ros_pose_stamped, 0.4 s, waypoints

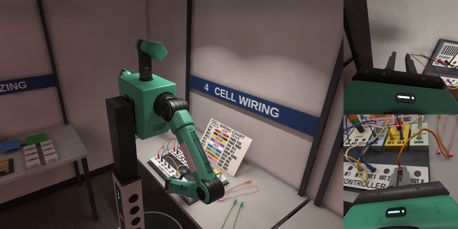R 214 -201 62, 80 22 -55, 26 -96 0, 12. L 443 450 192, 0 0 -100, 0 -100 0, 27. Base. Camera -508 -1103 1089, 50 76 -42, 83 -55 -1
right_pose: {position: {x: 0.2140, y: -0.2010, z: 0.0617}, orientation: {x: -0.874, y: -0.118, z: -0.468, w: 0.061}}
right_gripper: {position: 0.0117}
left_pose: {position: {x: 0.4427, y: 0.4495, z: 0.1916}, orientation: {x: 1.000, y: 0.000, z: 0.000, w: 0.000}}
left_gripper: {position: 0.0267}
base: {forward: 0.0000, left: 0.0000, turn_left: 0.000}

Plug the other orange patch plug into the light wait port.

right_pose: {position: {x: 0.2145, y: -0.2001, z: 0.0592}, orientation: {x: -0.878, y: -0.121, z: -0.459, w: 0.064}}
right_gripper: {position: 0.0267}
left_pose: {position: {x: 0.4435, y: 0.4493, z: 0.1914}, orientation: {x: 1.000, y: 0.000, z: 0.000, w: 0.000}}
base: {forward: -0.0001, left: 0.0001, turn_left: 0.000}
